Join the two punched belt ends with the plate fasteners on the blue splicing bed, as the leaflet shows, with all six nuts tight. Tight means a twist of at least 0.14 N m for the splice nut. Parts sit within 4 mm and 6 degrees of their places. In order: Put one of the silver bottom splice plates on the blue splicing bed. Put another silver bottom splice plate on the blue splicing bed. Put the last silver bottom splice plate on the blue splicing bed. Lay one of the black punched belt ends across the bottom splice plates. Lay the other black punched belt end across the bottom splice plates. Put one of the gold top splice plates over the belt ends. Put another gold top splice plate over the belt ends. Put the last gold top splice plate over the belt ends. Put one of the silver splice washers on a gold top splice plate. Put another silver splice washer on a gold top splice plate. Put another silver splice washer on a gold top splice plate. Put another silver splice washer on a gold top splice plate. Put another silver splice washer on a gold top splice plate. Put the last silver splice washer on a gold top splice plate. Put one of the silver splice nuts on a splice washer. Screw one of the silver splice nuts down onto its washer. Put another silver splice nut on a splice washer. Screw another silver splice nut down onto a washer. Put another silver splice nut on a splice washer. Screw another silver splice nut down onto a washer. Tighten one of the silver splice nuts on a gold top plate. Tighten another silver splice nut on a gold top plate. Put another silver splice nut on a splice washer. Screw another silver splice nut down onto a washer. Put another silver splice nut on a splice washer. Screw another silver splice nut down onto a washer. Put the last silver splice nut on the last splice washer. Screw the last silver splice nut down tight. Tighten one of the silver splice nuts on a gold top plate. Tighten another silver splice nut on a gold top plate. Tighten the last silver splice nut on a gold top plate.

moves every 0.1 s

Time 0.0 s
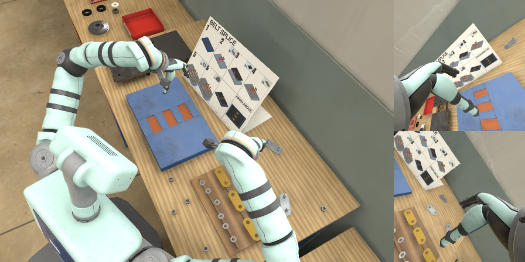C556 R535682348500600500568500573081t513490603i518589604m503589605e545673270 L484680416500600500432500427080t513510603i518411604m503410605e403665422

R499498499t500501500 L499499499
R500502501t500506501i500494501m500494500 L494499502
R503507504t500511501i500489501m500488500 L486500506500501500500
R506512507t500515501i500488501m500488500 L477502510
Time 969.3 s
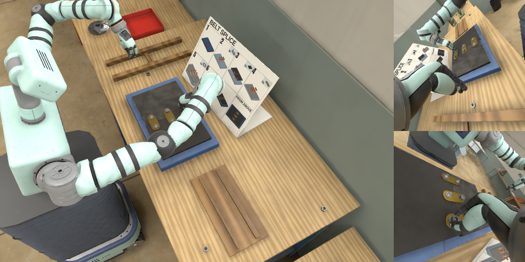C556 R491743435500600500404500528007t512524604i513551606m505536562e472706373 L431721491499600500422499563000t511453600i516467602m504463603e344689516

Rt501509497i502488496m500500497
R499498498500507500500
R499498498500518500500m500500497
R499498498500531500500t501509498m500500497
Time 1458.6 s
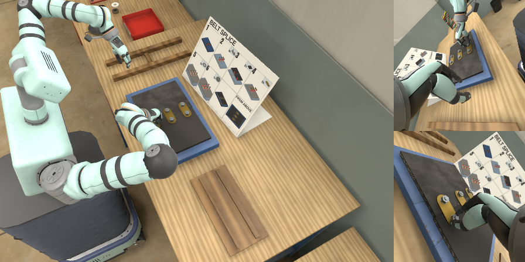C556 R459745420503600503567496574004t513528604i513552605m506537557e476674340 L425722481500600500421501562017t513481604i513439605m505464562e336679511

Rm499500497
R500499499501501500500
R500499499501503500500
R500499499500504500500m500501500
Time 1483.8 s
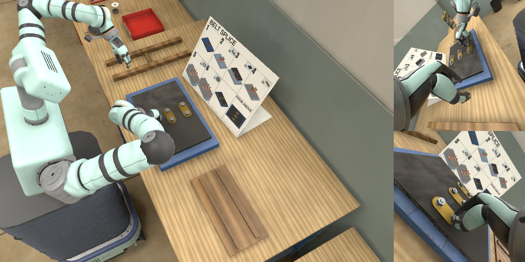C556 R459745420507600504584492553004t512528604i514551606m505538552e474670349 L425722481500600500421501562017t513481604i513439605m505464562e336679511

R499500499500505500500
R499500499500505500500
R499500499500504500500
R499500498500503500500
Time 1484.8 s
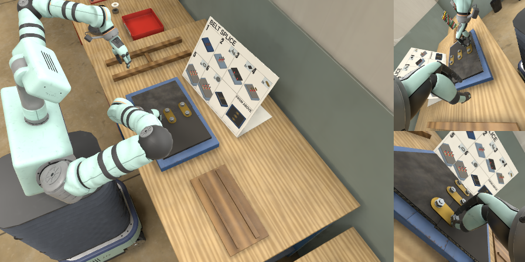C556 R459745420507600503588492546004t511528604i515551606m506538552e472669352 L425722481500600500421501562017t513481604i513439605m506464562e336679511

hold
R499500499500502500500
R499500499500503500500t509520492
hold
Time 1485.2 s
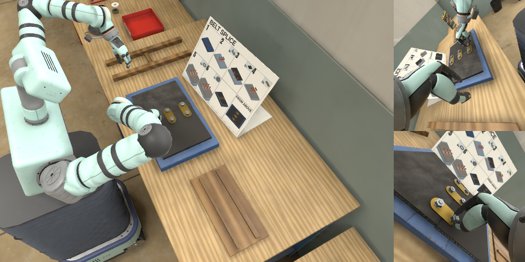C556 R459745420507600503590493544004t511528604i515551606m506538552e472668353 L425722481500600500421501562017t513481604i513439605m506464562e336679511

R500500499500502499500
R500500499500502499500
R499500499500502500500
Rt510521492
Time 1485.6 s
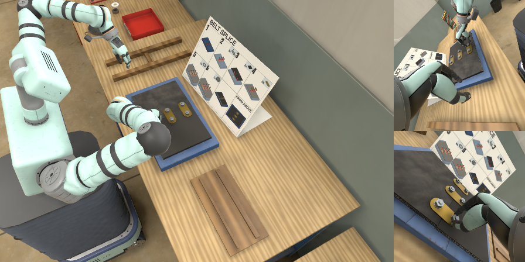C556 R459745420507600503591492542004t511528604i515551606m505538552e471667354 L425722481501600500421501562017t513481604i513439605m505464562e336679511

hold
hold
hold
hold
hold
Rt511521492
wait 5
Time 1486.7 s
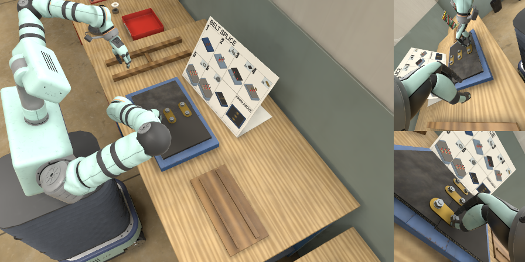C556 R459745420507600503591492542005t512527604i515551606m505538552e471667354 L425722481500600500421501562017t513481604i513439605m505464562e336679511

hold
hold
hold
hold
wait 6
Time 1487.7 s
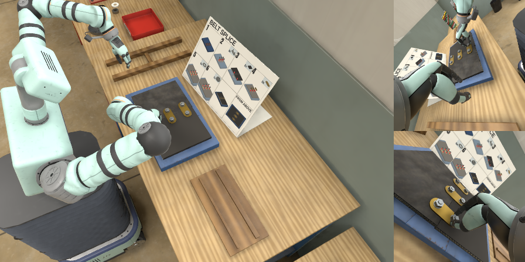C556 R459745420507600503591492542005t513527604i515551606m505538552e471667354 L425722481500600500421501562017t513481604i513439605m505464562e336679511

hold
hold
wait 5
R499500498501501500500
R499500498501502500500
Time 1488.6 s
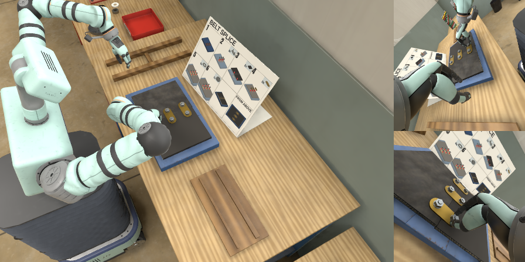C556 R459745420507600503591492541005t513527604i515551606m505538552e471667354 L425722481500600500421501562017t513481604i513439605m505464562e336679511

R499500499500502500500
R499500499500502499500
R499500499500502499500
R499500499500503500500
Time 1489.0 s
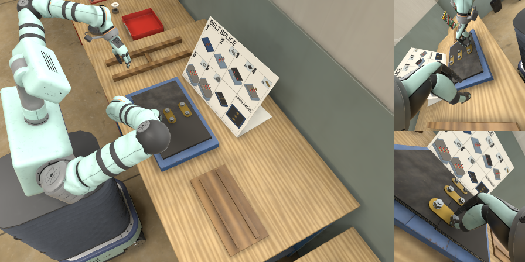C556 R459745420507600503592492538005t513527604i515551606m505538552e471667355 L425722481500600500421501562017t513481604i513439605m505464562e336679511

hold
R499500499500502500500
hold
hold
hold
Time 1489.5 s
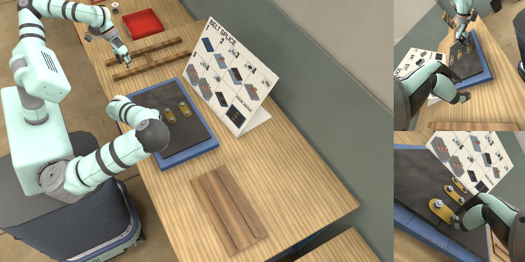C556 R459745420507600503593493537005t513527604i515551606m505538552e470666356 L425722481500600500421501562017t513481604i513439605m505464562e336679511

hold
hold
hold
hold
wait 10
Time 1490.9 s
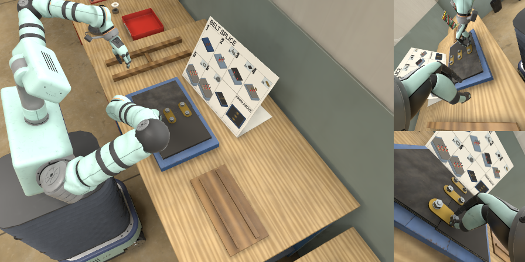C556 R459745420507600503593493536005t514527604i515551606m505538552e470666356 L425722481500600500421501562017t513481604i513439605m505464562e336679511

hold
hold
hold
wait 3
Rt501516494
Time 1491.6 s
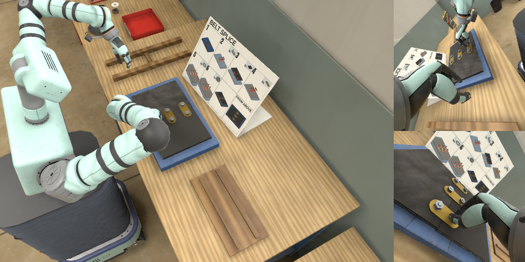C556 R460745421507600503593492536000t524541600i514548605m505538552e470667356 L425722481500600499421501562017t513481604i513439605m505464562e336679511

R498499496500501500500t492512495
R496498495500502500500t492502499i503481491
Rt492502500i503480491
R496499497500502500500
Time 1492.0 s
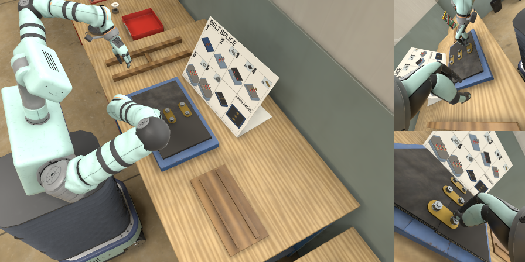C556 R460745421508600503594492534000t520546598i513547605m505538553e470666356 L425722481500600499421501562017t513481604i513439605m505464562e336679511

R496499496
R496499495500502500500
R496499496500502500500i504479490
R496500496500502500500
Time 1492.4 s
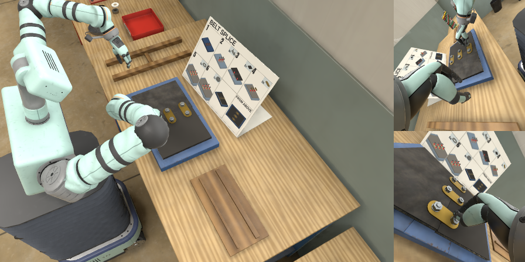C556 R460745421508600503595491531000t520547598i513548605m505538553e469665358 L425722481500600499421501562017t513481604i513439605m505464562e336679511

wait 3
Rt494495502i502485493m500500502
Rt493483505i500499498m500499503
Rt493474507i500510500m500499508
Rt492471507i499512500m500499504
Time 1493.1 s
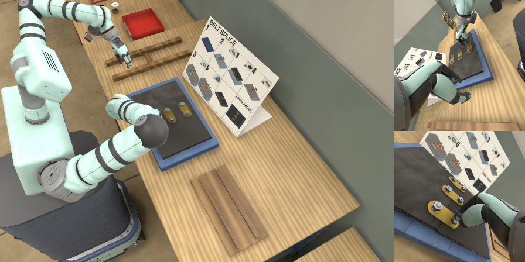C556 R460745421508600503595491530000t519545597i513551605m505537556e469665358 L425722481500600500421501562017t513481604i513439605m505464562e336679511

Rt492467507i500511500
Rt491464506i500505500m500500502
Rt490464505i500501500m500500502
R500505497t491466503m500500504
